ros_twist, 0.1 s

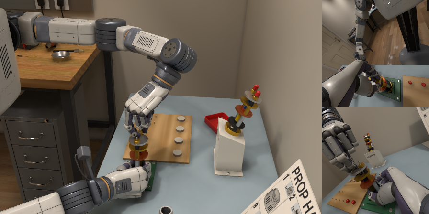R 539 -107 864, 5 93 -36, 99 -1 12, 8, tips 22 30 124, 17 63 125, 6 43 72, -10 40 65, -21 39 58. L 540 -81 963, -1 -1 -100, 79 62 -2, 8, tips 14 -35 124, 24 -58 125, 6 -58 126, -10 -43 55, -22 -42 50. Base. Camera 677 -840 1475, -9 86 -50, 99 11 1

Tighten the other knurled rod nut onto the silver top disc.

right_twist: {linear: {x: 0.000, y: 0.000, z: 0.000}, angular: {x: 0.00, y: 0.00, z: 0.00}}
right_gripper: {position: 0.008}
right_thumb: {thumb_x: 0.000, thumb_y: 0.000, thumb_z: 0.000}
right_index: {index_x: 0.000, index_y: 0.000, index_z: 0.000}
right_middle: {middle_x: 0.000, middle_y: 0.000, middle_z: 0.000}
right_ring: {ring_x: 0.000, ring_y: 0.000, ring_z: 0.000}
right_little: {little_x: 0.000, little_y: 0.000, little_z: 0.000}
left_twist: {linear: {x: -0.009, y: 0.000, z: 0.004}, angular: {x: 0.02, y: -0.01, z: 1.36}}
left_gripper: {position: 0.014}
left_thumb: {thumb_x: 0.000, thumb_y: 0.000, thumb_z: 0.000}
left_index: {index_x: 0.000, index_y: 0.000, index_z: 0.000}
left_middle: {middle_x: 0.000, middle_y: 0.000, middle_z: 0.000}
left_ring: {ring_x: 0.000, ring_y: 0.000, ring_z: 0.000}
left_little: {little_x: 0.000, little_y: 0.000, little_z: 0.000}
cmd_vel: {linear: {x: 0.000, y: 0.000}, angular: {z: 0.00}}
